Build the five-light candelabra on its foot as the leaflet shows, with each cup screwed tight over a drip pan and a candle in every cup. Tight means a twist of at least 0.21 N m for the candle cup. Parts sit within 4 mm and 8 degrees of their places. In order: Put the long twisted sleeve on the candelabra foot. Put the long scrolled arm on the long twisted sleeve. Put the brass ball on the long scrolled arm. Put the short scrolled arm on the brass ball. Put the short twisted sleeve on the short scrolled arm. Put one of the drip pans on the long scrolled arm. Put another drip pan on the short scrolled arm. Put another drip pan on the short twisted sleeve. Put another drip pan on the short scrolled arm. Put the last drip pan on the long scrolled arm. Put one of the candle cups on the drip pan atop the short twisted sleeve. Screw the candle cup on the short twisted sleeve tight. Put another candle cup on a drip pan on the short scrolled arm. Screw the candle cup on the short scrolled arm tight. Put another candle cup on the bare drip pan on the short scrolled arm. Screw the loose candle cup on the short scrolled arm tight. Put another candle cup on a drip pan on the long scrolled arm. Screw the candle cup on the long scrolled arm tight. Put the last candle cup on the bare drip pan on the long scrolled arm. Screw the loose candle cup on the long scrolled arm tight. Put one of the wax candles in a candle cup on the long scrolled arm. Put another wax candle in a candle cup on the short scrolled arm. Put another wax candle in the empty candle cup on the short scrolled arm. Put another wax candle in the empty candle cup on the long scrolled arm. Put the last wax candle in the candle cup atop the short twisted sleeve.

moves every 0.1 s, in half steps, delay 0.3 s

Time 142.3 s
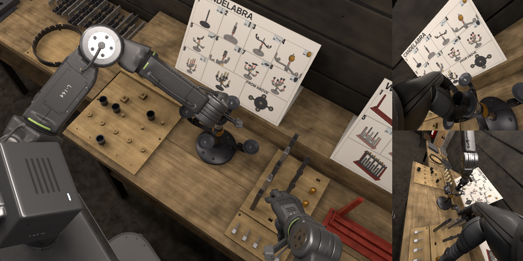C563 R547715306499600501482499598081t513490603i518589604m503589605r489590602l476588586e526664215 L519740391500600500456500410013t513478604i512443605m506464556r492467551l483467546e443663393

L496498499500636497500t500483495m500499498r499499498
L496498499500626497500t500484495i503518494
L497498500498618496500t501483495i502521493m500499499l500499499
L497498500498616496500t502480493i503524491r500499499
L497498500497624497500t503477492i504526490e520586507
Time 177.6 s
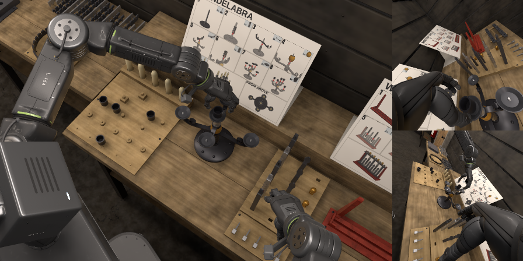C563 R547715306500600500482500598081t513490603i518589604m503589605r489590602l476588586e526665215 L517734394501600500400501505050t513492605i520430606m505430605r492466555l482467550e422673406

Lt500501500i500501500m500501500
Lt500500501
Lt500501500m500499500
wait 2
L499500499
hold
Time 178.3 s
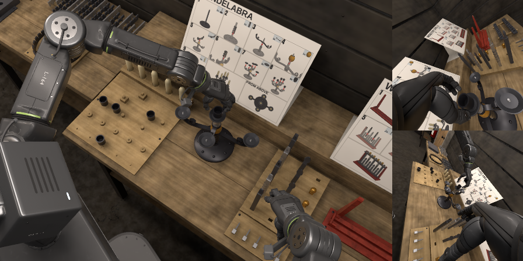C563 R547715306500600500482500598081t513490603i518589604m503589605r489590602l476588586e526665215 L517735394500600500400500500042t513488604i520434605m505434605r492466555l482467550e421671406

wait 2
L499510499
L499520499t500497500i500503500m500502500
L499526499t500496500i500502500m500501500
L499526499t501486498i499507499m500506499r500500499l500500499
L499518499t500499500i500501500m500501500r500500501l501500500
Lt500490498i500506499m500506499r500500499l500500499
Lt499505501i500499500m500500501r500500501l500500501
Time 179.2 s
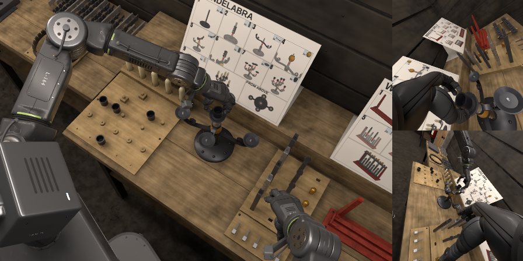C563 R547715306500600500482500598081t513490603i518589604m503589605r489590602l476588586e526665215 L517739394500600500400500500033t513482604i520437605m505436605r492466555l482467550e423673406

hold
Lt500506501i500497501
Lt500498500i500502500m500503500
L500498500t500498500i500502500m500502500
L501498501t501492499i500504499m500504499r500500499l500500499
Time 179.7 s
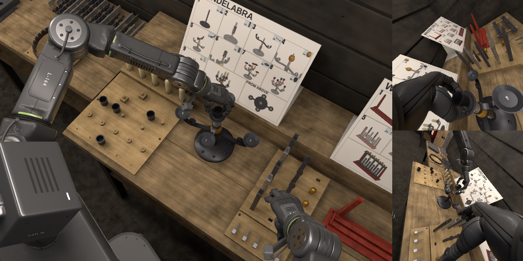C563 R547715306500600500482500598081t513490603i518589604m503589605r489590602l476588586e526665215 L517740394500600500400500500032t512483604i520438605m505438605r492466556l482467550e423674406

Lt501483496i499508498m500508497r500500497l500500498
Lt502481495i499509498m500509497l501500498
L499498499500502500500t502473490i499512497m500512496r500500497l501500498
Lt503471488i499513496m500513495l501500498
L499498499500502500500t503470487i498515496m499514495r500500498l500500498
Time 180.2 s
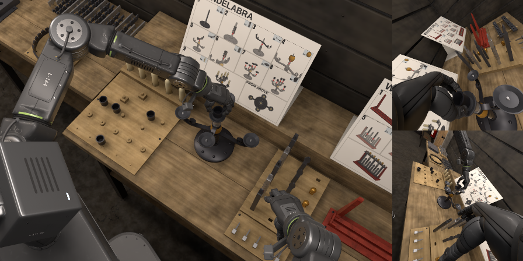C563 R546715306500600500482500598081t513490603i518589604m503589605r489590602l476588586e526665215 L517740394500600500400500500023t513478604i519442605m505443604r492466554l482467549e423674406

L499498499500502500500r500500498l500500498
L499498499500504500500r500500498l500500498
L499498499500506500500r500500498
L500498500500508500500r500500498l500499498
L500498500500510500500
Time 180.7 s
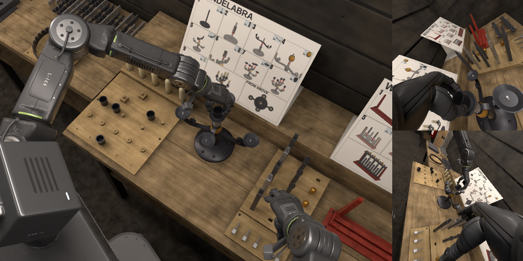C563 R546715306500600500482500598081t513490603i518589604m503589605r489590602l476588586e526665215 L517740394500600500400500502022t513477604i519442605m504444605r492466550l482467545e423674406

L499498499500510500500
L499498499500508500500t501470487r500499499l500499499
L499498499500508500500
L499498499501508499500
L499498499500508500500
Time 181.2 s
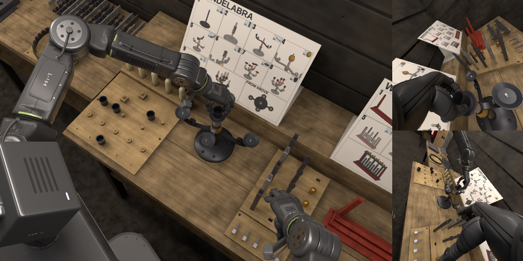C563 R546715306500600500482500598081t513490603i518589604m503589605r489590602l476588586e526665215 L517740394500600500400500509022t514477604i519442605m504444605r492466548l482465543e423676407

L499498499500510500500t500470487r499499499
L499498499500510500500
L499498499500510500500
L499498499500508500500
L499498499500508500500
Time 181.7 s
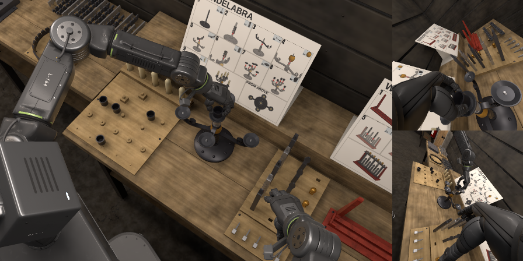C563 R546715306500600500482500598081t513490603i518589604m503589605r489590602l476588586e526665215 L517740394500600500401500515022t515477604i519442605m504444605r491465547l482465543e423677407

L499498499500508500500
Lt497470487i499516495m501512495r500499500
L499498499500504500500
L499498499501504499500
hold
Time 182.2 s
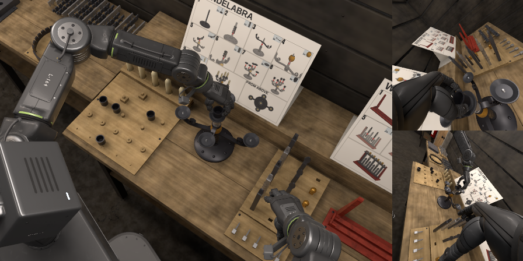C563 R547715306500600500482500598081t513490603i518589604m503589605r489590602l476588586e526665215 L517740394500600499402500520022t516477604i519442605m504444605r491465547l482465543e423679407

L497498497500504500500
L499498499500504500500
L499498499500504500500t495470487
L499498499500504500500
L499498499500504500500
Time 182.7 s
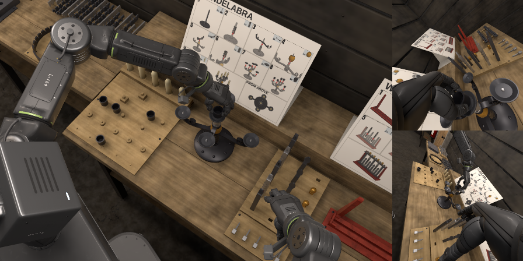C563 R547715306500600500482500598081t513490603i518589604m503589605r489590602l476588586e526665215 L517740394500600500402500522022t516477604i519442605m504444605r491464547l482465543e423679407

L499498499500504500500
L499498499500504500500
L499498499500504500500
L499498499500504500500t494470487i499515495
L499498499500504500500
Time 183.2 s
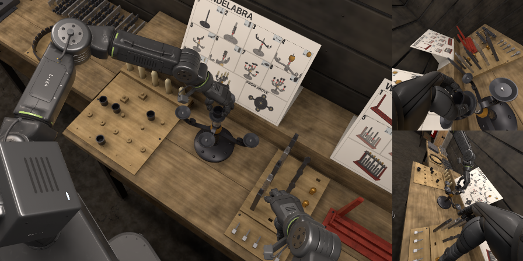C563 R546715306500600500482500598081t513490603i518589604m503589605r489590602l476588586e526665215 L517740394500600500403500524022t515477604i519442605m504444605r491464547l482465543e423679408

L499498499500504500500
L498498496500506500500
hold
L498498496500506500500
L499498499500500500500
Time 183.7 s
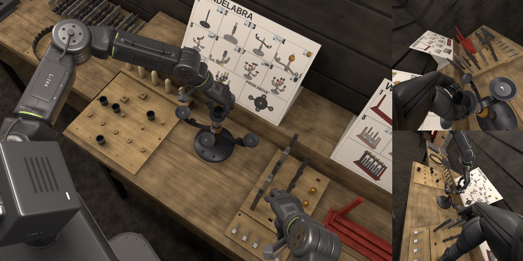C563 R546715306500600500482500598081t513490603i518589604m503589605r489590602l476588586e526665215 L517740394500600500403500526021t511477604i521442605m504444605r491464547l482465543e423680408

hold
Lt507475490i497516495
Lt514479492i496520493m500514495
Lt515481493i497517495m500512495
hold
